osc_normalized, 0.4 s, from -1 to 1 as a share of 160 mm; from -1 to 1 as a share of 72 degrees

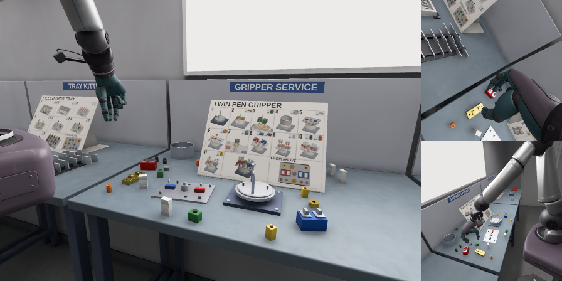R 415 252 219, -5 -13 -99, 71 70 -13, 45, tips 15 16 124, 24 76 125, 6 76 125, -10 40 66, -21 39 60. Base. Camera 35 -445 311, 78 58 -23, 60 -80 1

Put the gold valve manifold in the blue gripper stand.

[0.144, -0.168, -0.396, 0.066, 0.047, 0.346, 0.21, 0.000, 0.022, -0.003, -0.001, -0.004, -0.003, 0.000, -0.004, -0.003, 0.001, 0.002, 0.004, 0.002, -0.001, -0.010, 0.000, 0.000, 0.000]
